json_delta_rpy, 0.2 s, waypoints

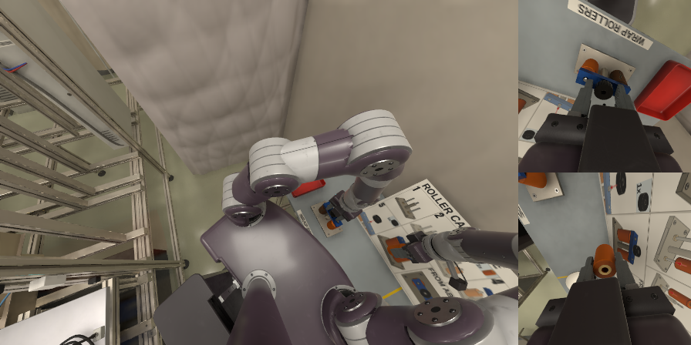R 366 -266 1034, 0 0 -100, 93 -37 0, 38. L 329 -36 991, 0 0 -100, 16 99 0, 43. Base. Camera -14 45 1687, 31 34 -89, 73 -69 0

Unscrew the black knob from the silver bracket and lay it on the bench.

{"right": {"position": {"x": -0.1, "y": 0.0, "z": 0.3}, "grip": 0.26}, "left": {"position": {"x": -0.5, "y": 0.5, "z": -0.8}, "rotation": {"roll": 0.0, "pitch": 0.1, "yaw": -6.0}}}
